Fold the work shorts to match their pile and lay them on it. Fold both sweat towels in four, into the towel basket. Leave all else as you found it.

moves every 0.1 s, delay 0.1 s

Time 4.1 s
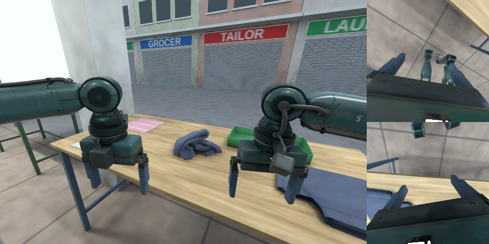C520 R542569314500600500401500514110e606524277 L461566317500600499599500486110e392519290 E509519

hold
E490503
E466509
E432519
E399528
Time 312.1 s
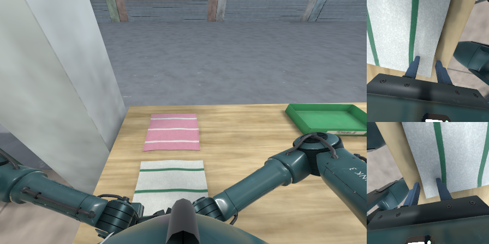C542 R511646278500600507501493600041e579572301 L463645276500600507500507400040e392569287 E500542

R500502500500500500500
L500501501500500500497
hold
L500502501
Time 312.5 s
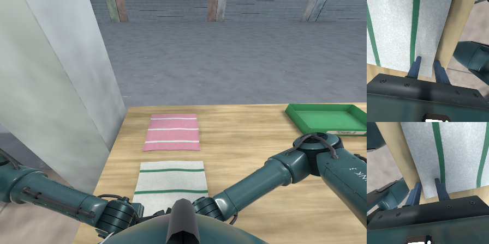C542 R511646278500600507500493600036e579572301 L463645276500600506500506400034e392569287 E500542

R500501500500500500494 L500502501500500500496
hold
R500502500
R500502500 L500501500
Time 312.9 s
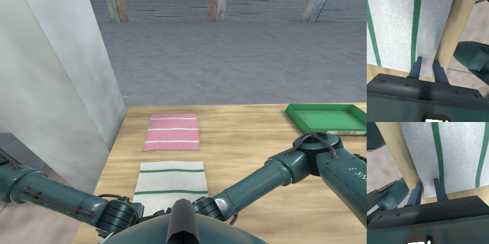C542 R511646278500600507500493600030e578572301 L463645276500600506500506400030e392569287 E500542

R500502500499500500493 L500501500500500500494
L500502500
R500501499
hold
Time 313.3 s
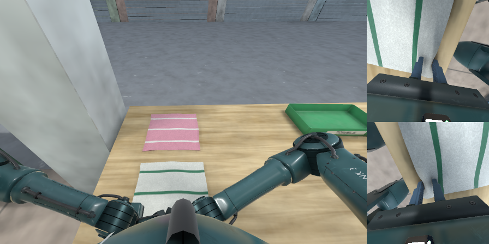C542 R511646278500600507500493600023e579572301 L463645276500600507500507400024e392569287 E500542

R500502499500500500494 L500502500500500500494
hold
hold
L500501499
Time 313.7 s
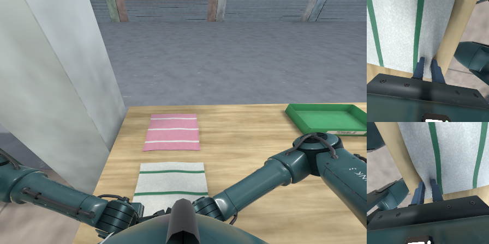C542 R511646278500600508500492600018e578572301 L463645276500600508501508400018e392569287 E500542

R501502499499500500494 L500501499499500500493
L500502499
hold
hold
R501502499499500499496 L499502499499500500496
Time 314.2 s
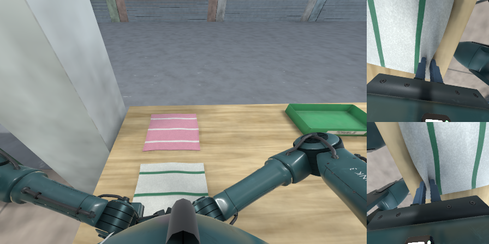C542 R511646278499600507500493600012e579572301 L463645276500600507501507400011e392569287 E500542

hold
R500502499
hold
hold
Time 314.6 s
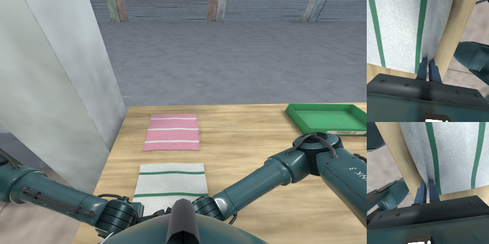C542 R511646278500600507500493600008e578572301 L463645276500600507500507400007e392569287 E500542

hold
hold
hold
hold
R500501499
hold
R500502499
hold
L500502499
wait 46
R501498500 L499498500
R501493501 L499493501
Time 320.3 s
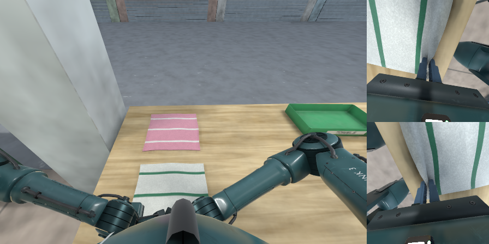C542 R511646278500600507500493600008e578572301 L463645276500600507501507400007e392569287 E500542

R501488505499500501500 L499488505499501501500
R501484508498499501500 L500485508498501501500
R500483511497499500500 L500485511497500500500
R500484511496500500500 L500485512496500500500
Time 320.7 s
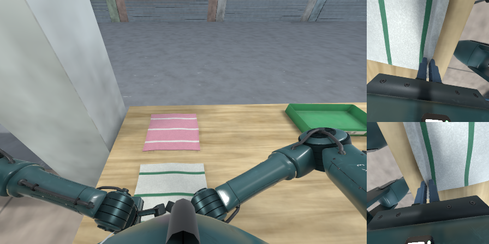C542 R511640281499600505500495600008e580569302 L462640279500600505500505400007e392566288 E500542

R500485512495500500500 L500485512496500500500
R501485512495500500500 L500484512495500500500
R500485513495500499500 L500485513495500500500
R500486513496500499500 L500485513495500500500
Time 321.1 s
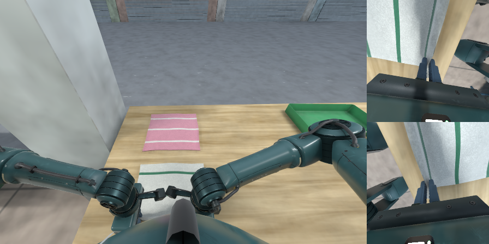C542 R511634286499600498500502600008e583563303 L462633284500600498500498400007e390560289 E500542

R500487514496500500500 L500486513495500500500
R500487514495500500500 L500487514495500500500
R500488515495500500500 L500488515496500501500
R500489515495500500500 L500489516496500501500
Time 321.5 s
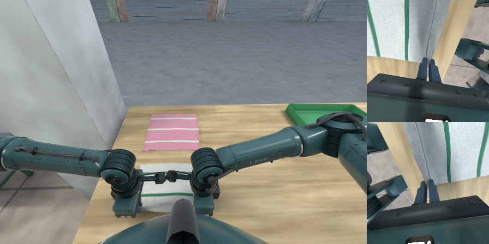C542 R511628291500600491500509600008e584559304 L462628289500600491500491400006e390555290 E500542

R500489516495500500500 L500489517495500500500
R500489516495500500500 L500489516495500500500
R500489516496500500500 L500489516495500500495
R500490517496500500500 L501490516495500500500
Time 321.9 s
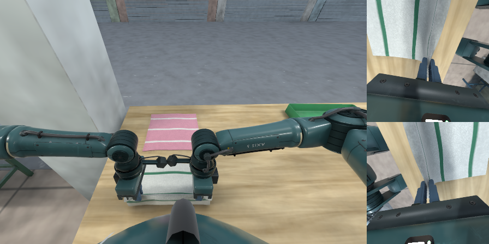C542 R511623298499599483500517599008e585556304 L463623296500599484499484401006e391552292 E500542

R500490517495500499500 L500490517495500500500
R500492516495500499500 L500492516495500500500e506493506
R500496515495500500500 L500496516495500500500
R500501515495500500500 L500501515495500501500
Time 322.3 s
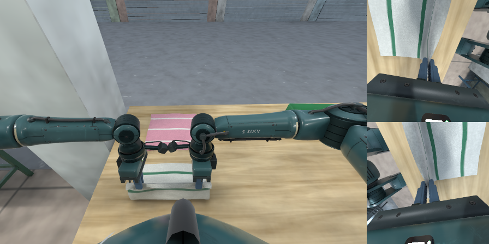C542 R512619305500597477500523597007e585554305 L463619303500597477499477403004e393550294 E500542

R499506516495500500500 L500506515495500501500
R499510516495500500500 L500510515495500500500
R500511515495500500500 L500511515495500500500
R500512515495500500500 L500512515495500500500
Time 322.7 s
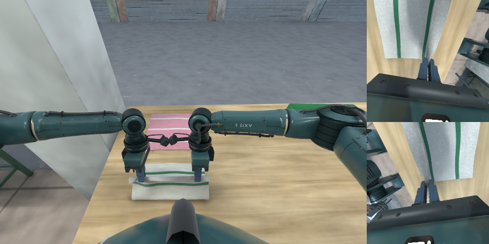C542 R511622312500595469500531595007e582556306 L463622310499595469500469405004e397551296 E500542

R500512515495500500500 L500512515495500500500
R500512515495500500500 L500512515495500500500
R500512514495500500500 L500512514495500500500
R500513514496500500500 L500513514495500500500
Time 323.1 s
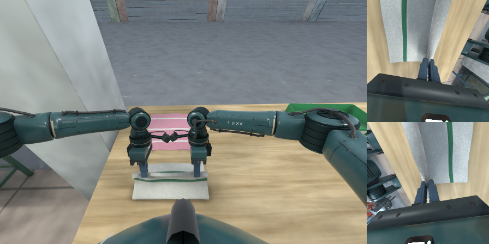C542 R512627318500592461500539592007e578559306 L463627316499592462500462408004e402554299 E500542

R499514514497500500500 L500514514496500500500
R499515514498500500500 L501515513497500500500
R500515513498500500500 L500515513498500500500
R500515513498500500500 L500515513498500500500
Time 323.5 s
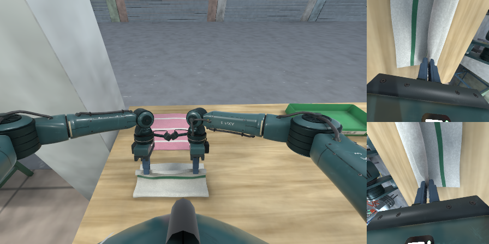C542 R511633323500590457500543590007e572562307 L463633322500590456500456410004e407558301 E500542

R500515513498500500500 L500515513498500500500
R500515513498500500500 L500514512498500500500
R500512511 L500512510
R499508508499500500500 L500509507499500500500
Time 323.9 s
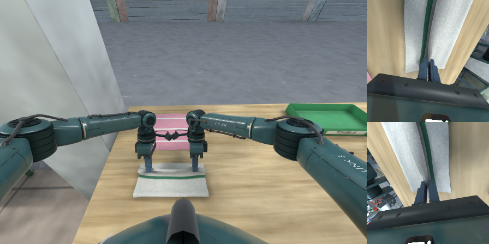C542 R512639329500588453500547588007e565566307 L463639327500588453499453412004e413562303 E500542

R500505504 L500505504
R500502501
hold
hold
R500501504 L499501504
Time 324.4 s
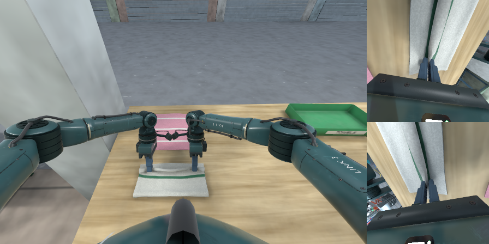C542 R511641330500588453500547588007e562567307 L463641328500588453499453412004e416564303 E500542

R500502507501500499497 L500502507500499500509e507498503
R499502507 L500502506
R499501504 L500501504500500500510
R500501502500500500504 L500501502500500500503
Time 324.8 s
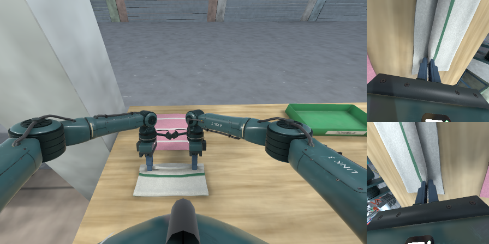C542 R511642332500588453500547588005e560567307 L463642330500588453500453412005e418563304 E500542

R501501502500500500507 L500501502
R500501502 L500501502
R499501502500500500504 L500501502500500500509
R500501502 L500500502
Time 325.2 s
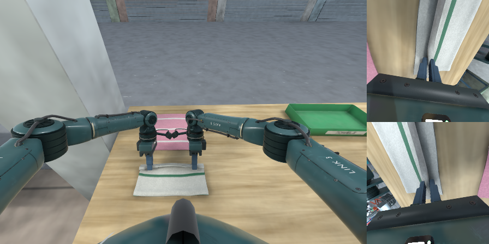C542 R511642333500588453500547588012e559567307 L462642331500588453500453412007e419564304 E500542

hold
L500500501
R499500500500500500504 L500500501500500501504
hold
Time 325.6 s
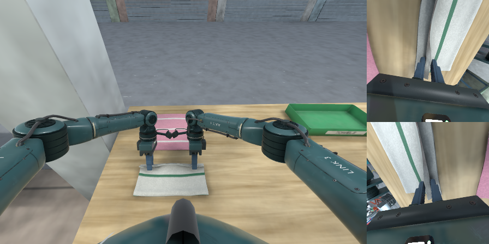C542 R511642334500588453500547588016e558567307 L462642332500588453500453412016e419564304 E500542

R500500501 L500501500500500500500
L500501500
hold
hold
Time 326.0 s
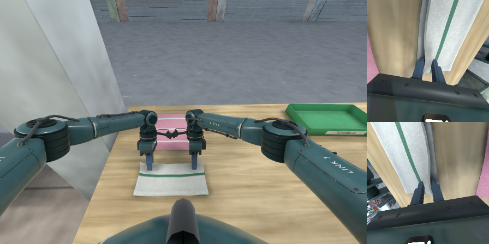C542 R511642334500588453500547588020e558567307 L462642332500588453500453412020e420564304 E500542

R500500507 L500499507501500500500
R500498515501500500504 L501498515502500500504
R500492519504500500500 L501492520504500500500
R501486519506499501503 L502486520506500500504
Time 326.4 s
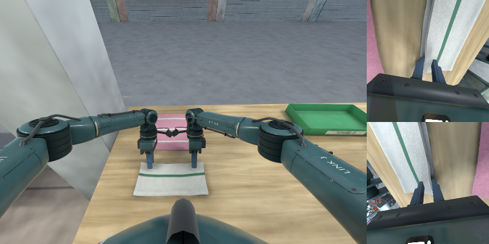C542 R511642337500589453500547589024e555567307 L463642335500589454500454411023e422564305 E500542

R505482513508500501500 L505482514507498501500
R509482505509500501500 L508483507508494502500
R515485497508500501500 L512486501507489503500
R519488491506501502500 L516490496506486504504
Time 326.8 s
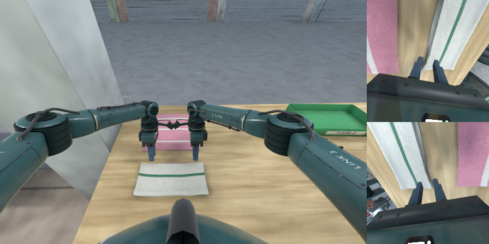C542 R513635342499593463499537593027e561562308 L465636341500593463505463407027e421560306 E500542

R521491488506501502500 L519494494505485504500e499492502
R522492487506500502504 L520494493505484505500
R522492487505500502500 L520494493505484505500
R522491488505501502500 L519495493505484504504
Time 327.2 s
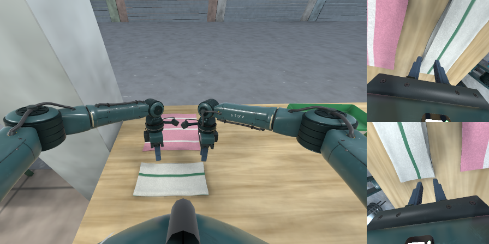C542 R522631338497596473499527596030e579558306 L472632339501596471527472408031e420556307 E500542

R522492488506501502500 L519495493505484504500
R522492487506500502503e534489485 L519494493505484505503
R522492487505500502500 L519494493505484505500
R522492487505500502500 L519495493505484505500
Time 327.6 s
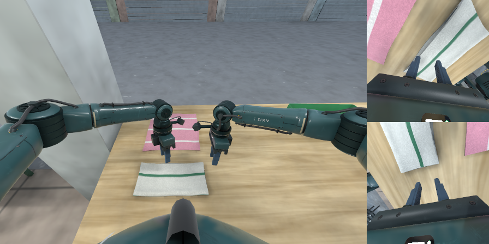C542 R531627333494598482499518598034e593554301 L480630336500598479550481415038e421554307 E500542

R521493487506500502500 L519496493505484504500
R522493486506501502503 L520497493505484504503
R521494486505501501500 L521499492505484504500e516495504
R521495485505500501500 L521502491504483503500
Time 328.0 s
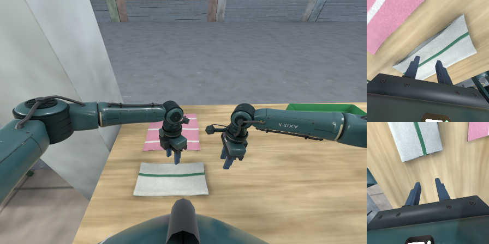C542 R540624327491599491499509600037e606551293 L488628333497599486569492428041e426553309 E500542

R520496485505500501500 L522504490504483502500
R520497484505500501504 L522505490504483502500
R520498484505500502500 L522505490505483503500
R520498484505501502500 L522505490505483503503
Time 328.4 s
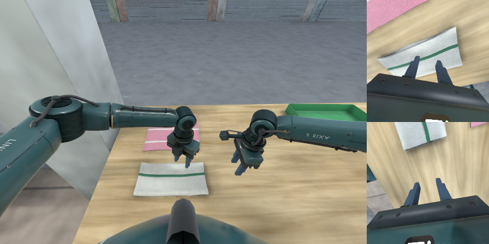C542 R549622321490599499499501600041e616550283 L497629329496599491585499447041e433553310 E500542

R520497485505501501500 L522505490504484502500
R519497484505500501504 L522505491504483502500
R519497484505500501500 L522506491504483502500e525501500
R520497484506500501503 L522507490504483503500e524502498
